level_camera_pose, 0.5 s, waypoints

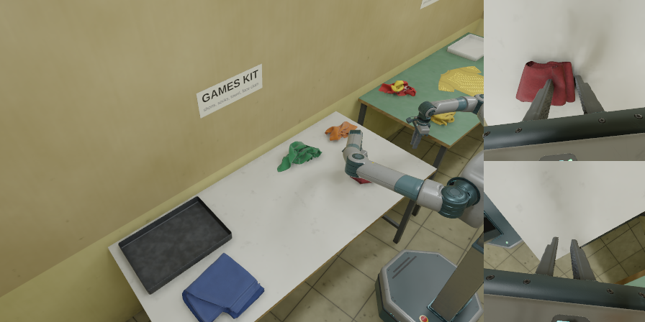R 934 1474 1594, -1 100 0, 4 0 100, 26. L 598 1601 1513, 14 98 -15, -65 21 74, 46. Base. Camera 1625, -4 70 72, 100 6 0
R734868648499600500504500600026 L649900628514598485435521574046 B500500500

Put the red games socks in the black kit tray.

R733868649 L649902628519596479437529572045
